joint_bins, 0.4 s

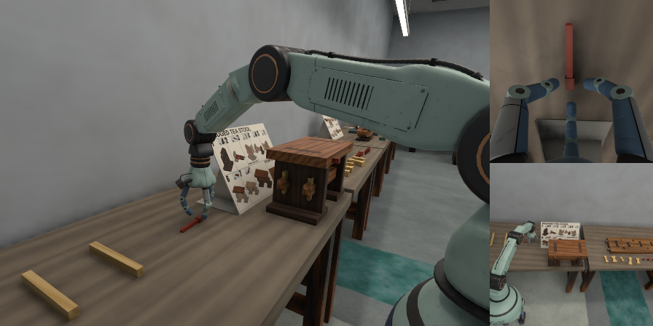R joints 18 65 51 3 58 7, 623 -211 32, 0 0 -100, 89 -45 0, 44, tips 0 -30 147, 26 15 147, -26 15 147. Torso joints 286. Base. Camera 90 404 399, 51 -83 -25, -85 -53 4

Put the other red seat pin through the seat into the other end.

128 134 124 128 126 128 79 128 128 128 128 128 128 128 128 128 128 128 128 128
